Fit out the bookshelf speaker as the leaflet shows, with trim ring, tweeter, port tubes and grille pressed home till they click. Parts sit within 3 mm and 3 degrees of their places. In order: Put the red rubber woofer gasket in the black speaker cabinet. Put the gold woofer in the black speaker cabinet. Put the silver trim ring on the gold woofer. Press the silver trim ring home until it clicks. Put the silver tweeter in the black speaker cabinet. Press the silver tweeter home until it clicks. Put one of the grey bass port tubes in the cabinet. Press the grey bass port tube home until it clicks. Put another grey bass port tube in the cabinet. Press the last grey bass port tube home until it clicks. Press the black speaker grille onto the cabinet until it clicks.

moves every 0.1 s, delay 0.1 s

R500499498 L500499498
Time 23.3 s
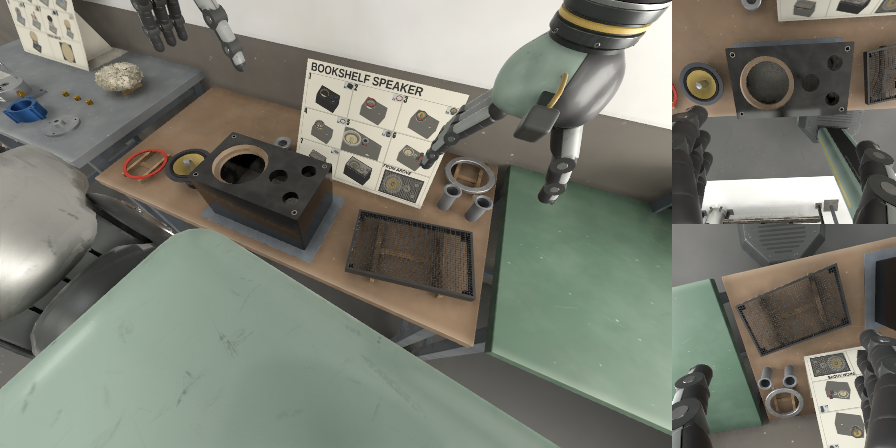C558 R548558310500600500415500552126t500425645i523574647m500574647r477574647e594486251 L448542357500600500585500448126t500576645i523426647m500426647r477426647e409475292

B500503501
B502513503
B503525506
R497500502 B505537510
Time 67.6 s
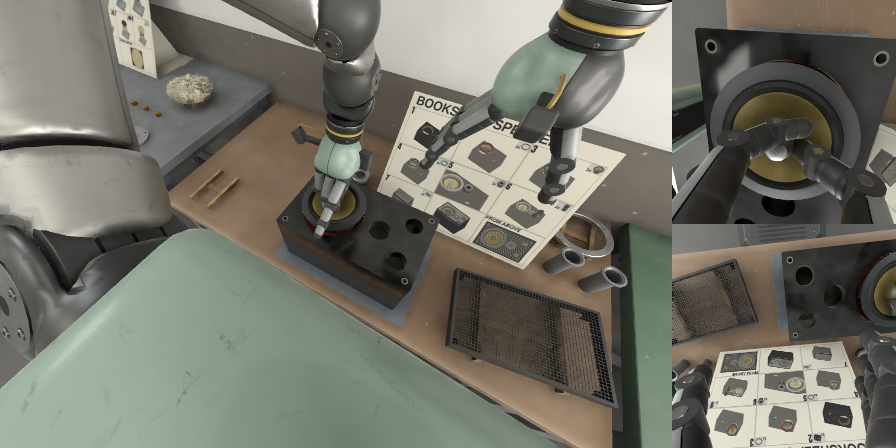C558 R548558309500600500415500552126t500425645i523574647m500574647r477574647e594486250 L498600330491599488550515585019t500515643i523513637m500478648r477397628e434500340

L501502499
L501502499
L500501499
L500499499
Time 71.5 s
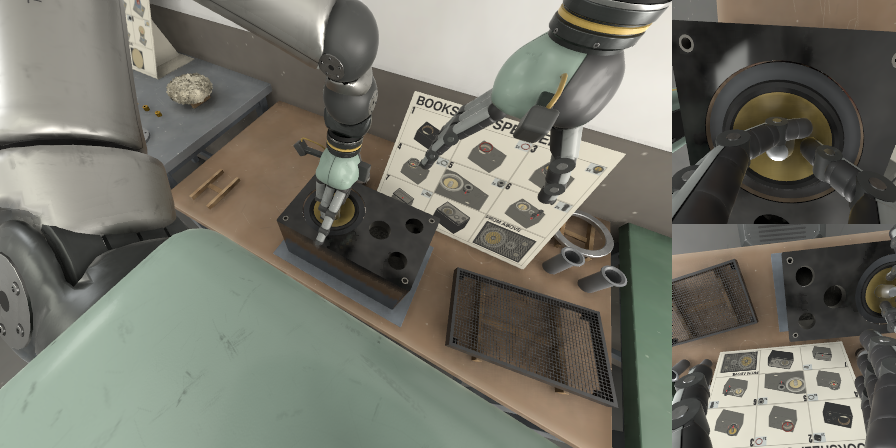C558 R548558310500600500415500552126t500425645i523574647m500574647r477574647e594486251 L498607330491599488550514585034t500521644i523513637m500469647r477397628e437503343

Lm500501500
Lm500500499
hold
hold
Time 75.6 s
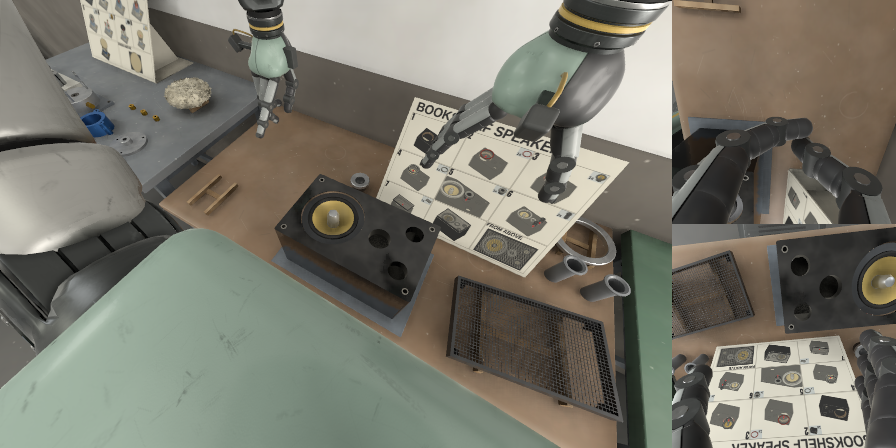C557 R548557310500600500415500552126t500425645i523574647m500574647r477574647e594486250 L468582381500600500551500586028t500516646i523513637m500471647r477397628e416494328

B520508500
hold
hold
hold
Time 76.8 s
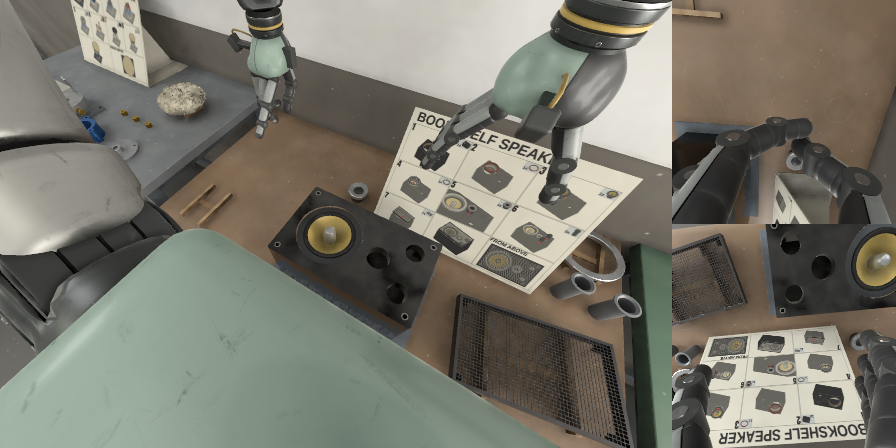C558 R548557309500600500415500552126t500425645i523574647m500574647r477574647e594486251 L468583380500600499551501586028t500516646i523513637m500471647r477397628e416494328

Rt500492495i500508496m500508496r500508496
Rt500482489i500518490m500518490r500518490
Rt500477483i500524485m500524485r500524485
Rt500479483i500522485m500522485r500522485
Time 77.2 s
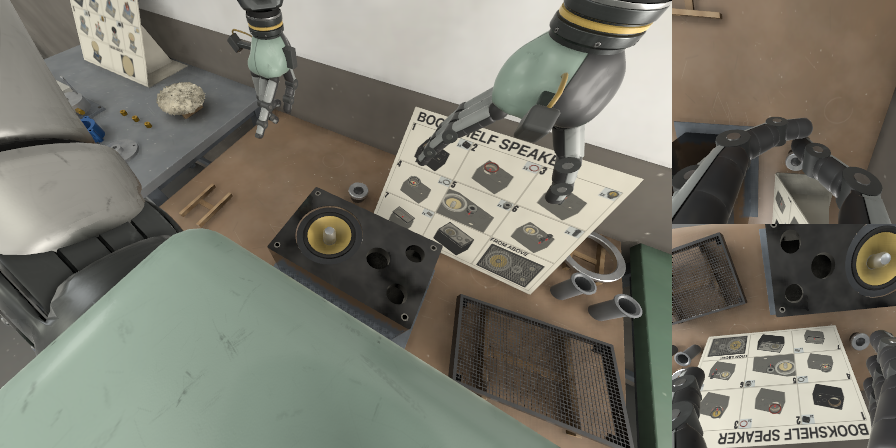C558 R548558309500600500415500552126t500416640i523584641m500584641r477584641e594486250 L468583380500600499551501586028t500516646i523513637m500471647r477397628e416494328

hold
hold
hold
hold
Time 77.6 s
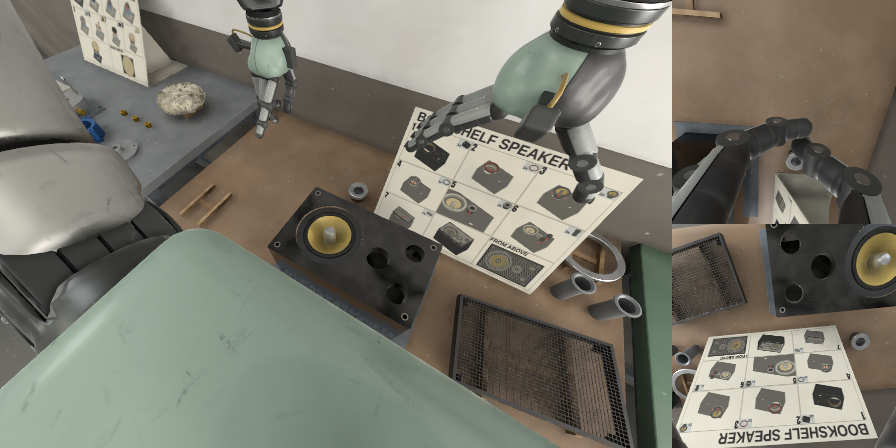C558 R548558309500600500415500552126t500399626i523602629m500602629r477602629e594486250 L468583380500600499551501586028t500516646i523513637m500471647r477397628e416494328

R501499498t500502503i500497502m500497502r500497502
R503499498500499500500t500504504i500494503m500494503r500494503e498496496
R506500497500497500500i500494503m500494503r500494503e498494493
R509501496500496500500t500501501i500499500m500499500r500499500e501495491
R513501495500495500500t500506504i500499501m500499501r500499501e502494488
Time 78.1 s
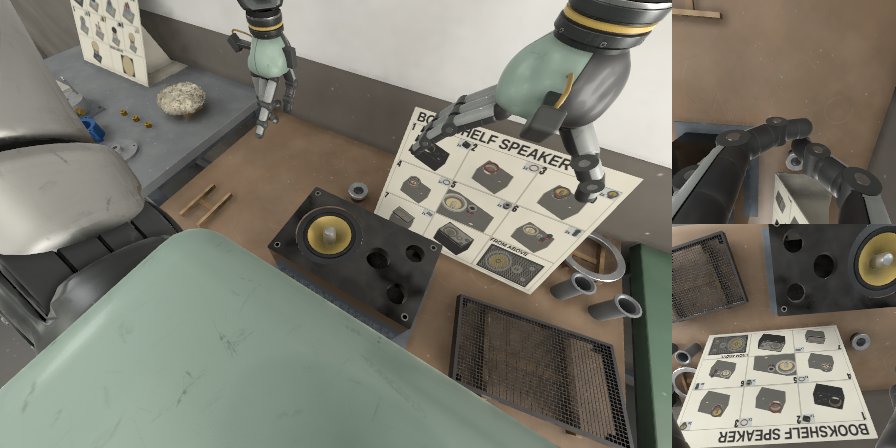C558 R549558309500600500414500550126t500401628i523595633m500595633r477595633e593484248 L468583380500600499551501586028t500516646i523513637m500471647r477397628e416494328

R516500494500493500500t500501501e502492484
R518500492500492500500t500501501i500499501m500499501r500499501e502492481
R520500490500491500500t500504503i500496502m500496502r500496502e502492479
R523500489501489500500t500509506i500494504m500494504r500494504e503492477
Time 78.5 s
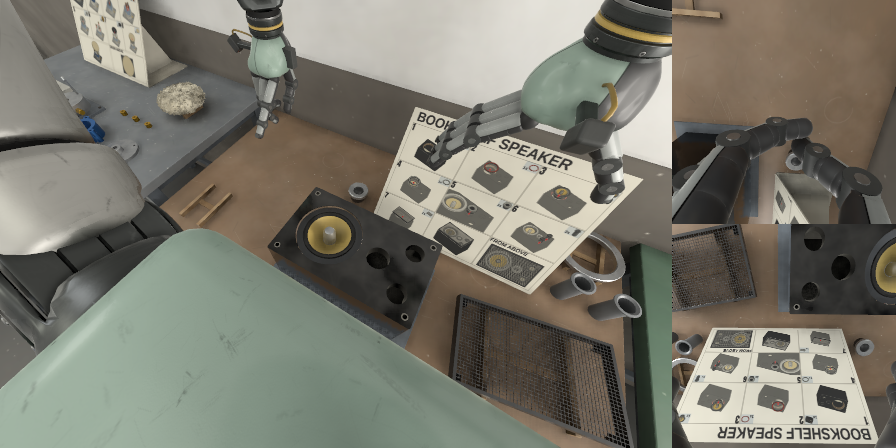C558 R556558307500600499409500542126t500403630i523595633m500595633r477595633e594481242 L468583380500600499551501586028t500516646i523513637m500471647r477397628e416494328

R526500487501488500500t500511507i500493504m500493504r500493504e507495479
R529500486500486500500t500499500i500502499m500502499r500502499
R532501487500485500500t500495497i500504497m500504497r500504497
R534503488500485500500
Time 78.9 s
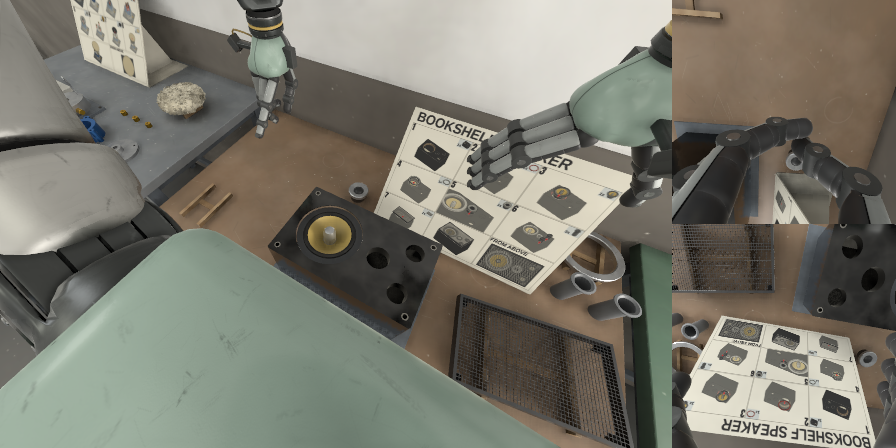C558 R567559303500600500403500524126t500411635i523589637m500589637r477589637e598479232 L468583380500600499551501586028t500516646i523513637m500471647r477397628e416494328

R536504488500484500500
R537505487500483500500e509502483
R536505486500483499500
R535503486500484499500
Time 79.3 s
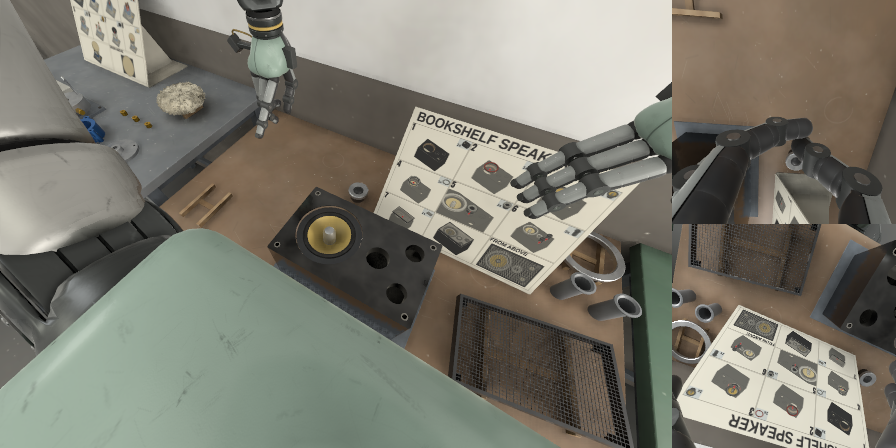C558 R582561298499600500400499499126t500405631i523594634m500594634r477594634e603480223 L468583380500600499551501586028t500516646i523513637m500471647r477397628e416494328

R536502486500484500500
R536501486500484500500
R536501486500483499500
R535503486500483499500e503501489
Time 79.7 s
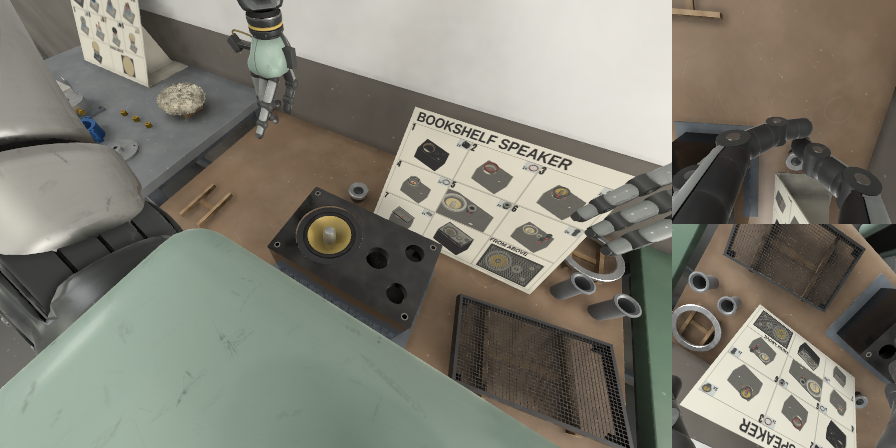C558 R598562292499600500403499475126t500405631i523594634m500594634r477594634e607482216 L468583380500600499551501586028t500516646i523513637m500471647r477397628e416494328

R536505486500484499500e502502489
R536505486500484499500e506506491
R536504485500483499500e512511493
R535503487500483500500
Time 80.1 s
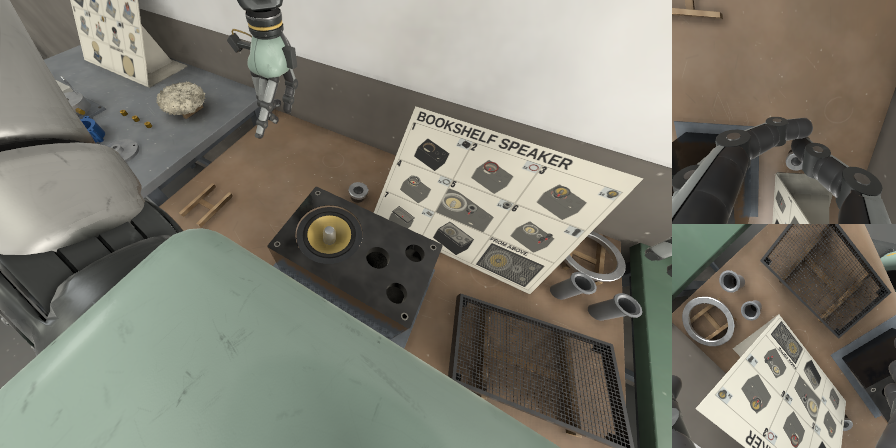C558 R614564286500600500413500451126t500405631i523594634m500594634r477594634e609484210 L468583380500600499551501586028t500516646i523513637m500471647r477397628e416494328

R535503488500483500500
R533503491500484499500e506506500
R530504495500484499500e509510505
R528508503500483499500e510511514
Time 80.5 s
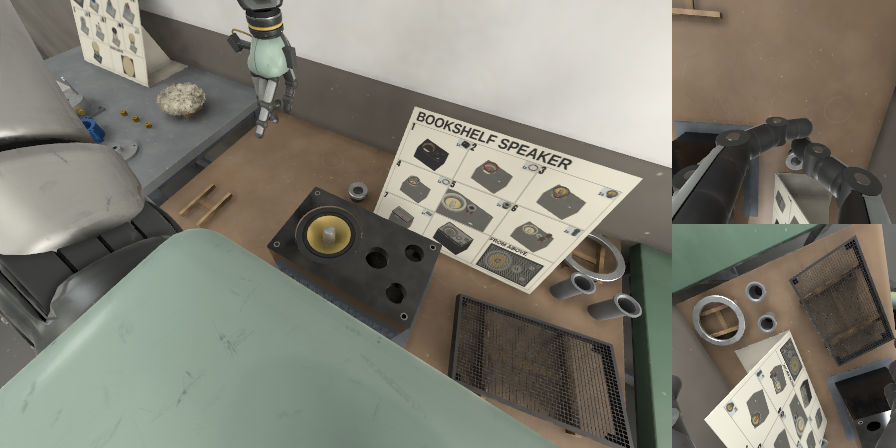C558 R631566282500600500430500429126t500405631i523594634m500594634r477594634e614489209 L468583380500600499551501586028t500516646i523513637m500471647r477397628e416494328

R526513512500483499500e508510522
R524517520500484499500e506509528
R521518523500484500500e505510531
R519518524500483500500e503511533
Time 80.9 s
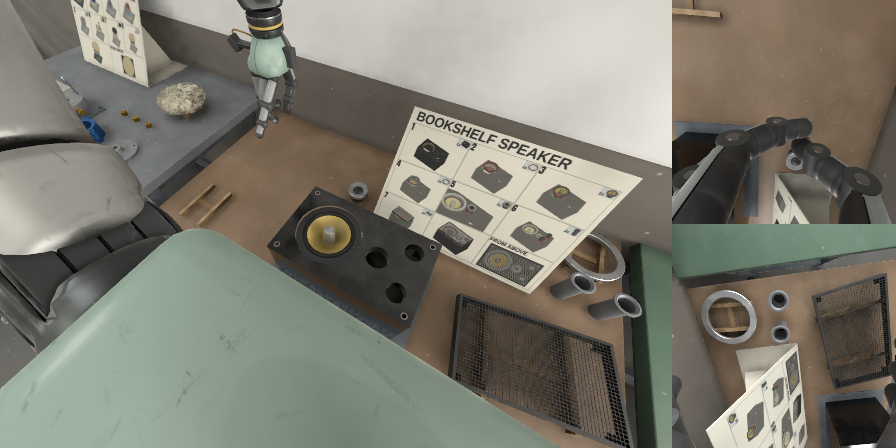C558 R641571287500600500448500415126t500405631i523594634m500594634r477594634e616492216 L468583380499600499551501586028t500516646i523513637m500471647r477397628e416494328

R518518525501483499500e502512533
R519518525501484499500e501514533
R520518524501484499500e501516535
R520517523500484500500e500520536
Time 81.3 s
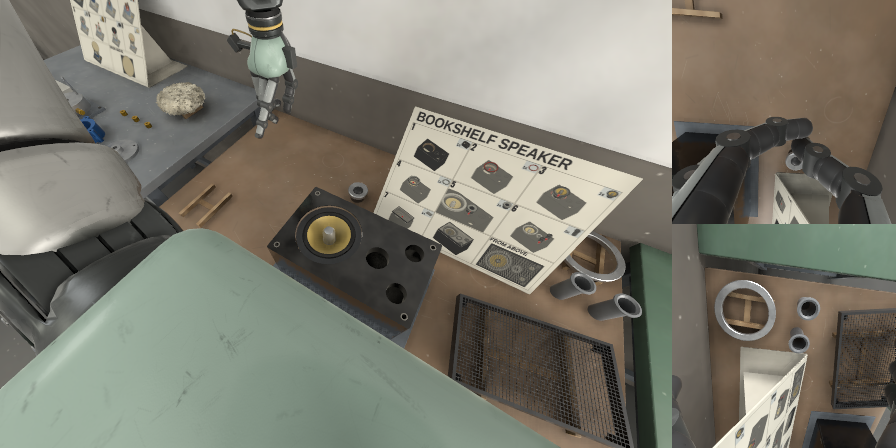C558 R650579298500600500471500404126t500405631i523594634m500594634r477594634e617497230 L468583380499600499551501586028t500516646i523513637m500471647r477397628e416494328

R519517524501483500500e499522537
R517519522501483499500e498523534
R514522519501485499500e498523531
R508526514501491499500e501522523
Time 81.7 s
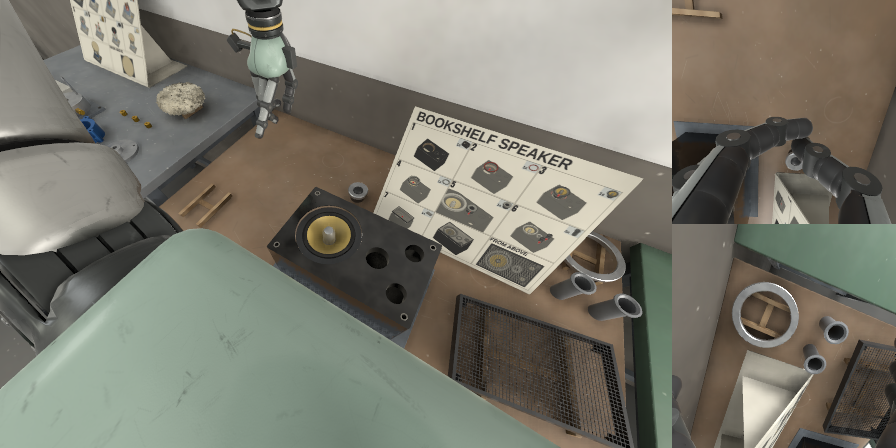C558 R658587308500600500496500400126t500405631i523594634m500594634r477594634e617506245 L468583380499600499551501586028t500516646i523513637m500471647r477397628e415494328

R503528509e505523514
R500529505e508524509
R499527503500500500500
R498524503
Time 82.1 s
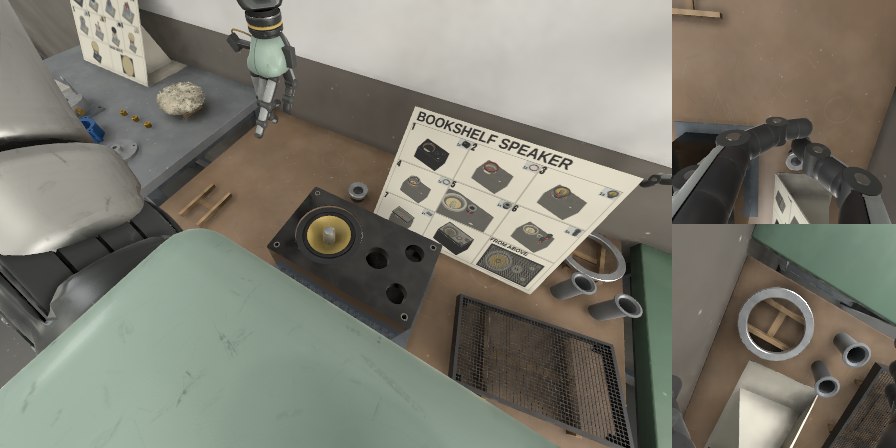C558 R661601314500600500504500400126t500405631i523594634m500594634r477594634e619517251 L468583380500600499551501586028t500516646i523513637m500471647r477397628e415494328

R497522504
R497518503
R498515502e503516504
R499512500e503515504
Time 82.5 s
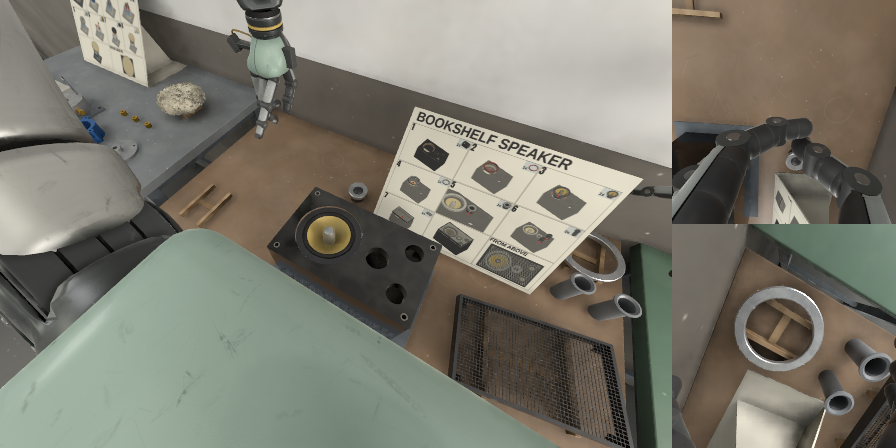C558 R660610315500600499504500400126t500405631i523594634m500594634r477594634e620521252 L468583380499600499551501586028t500516646i523513637m500471647r477397628e415494328

R499511499
R498507500
R497503501
hold
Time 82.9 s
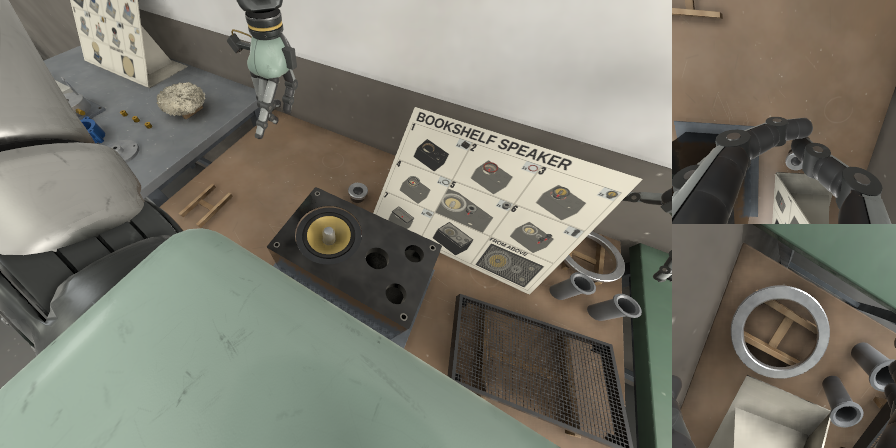C558 R659615316500600500504500400126t500405631i523594634m500594634r477594634e621525253 L468583380499600499551501586028t500516646i523513637m500471647r477397628e415494328

hold
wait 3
R500499498
hold
R499498498
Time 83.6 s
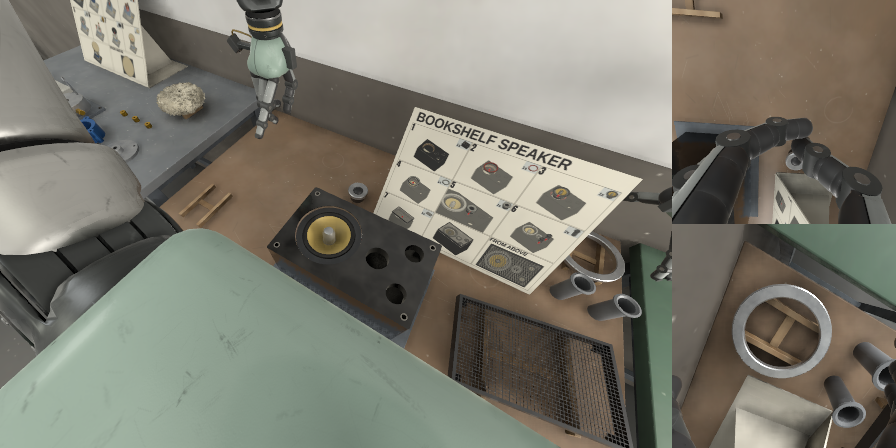C558 R659615316500600500504500400126t500405631i523594634m500594634r477594634e621525253 L468583380499600499551501586028t500516646i523513637m500471647r477397628e415494328

hold
R499499498
hold
R499501499t500503503i500496503m500496503r500496503
